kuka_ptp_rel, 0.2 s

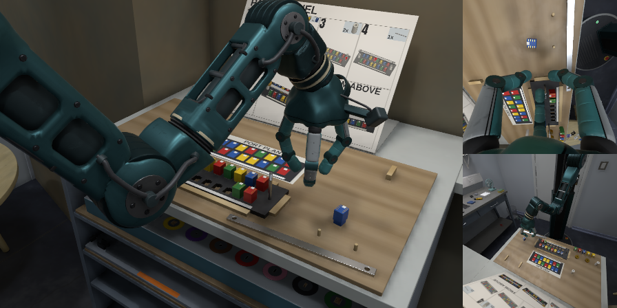R joints 45 26 103 -13 -90 -165, 401 -355 101, 1 -1 -100, -43 90 -1, 33, tips 0 -25 153, 22 13 152, -22 12 152. Torso joints 709. Base. Camera -178 -289 464, 86 9 -51, 10 -99 0

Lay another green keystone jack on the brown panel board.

PTP_REL {A1 -5.76, A2 -2.98, A3 5.31, A4 -2.56, A5 -2.89, A6 1.82}
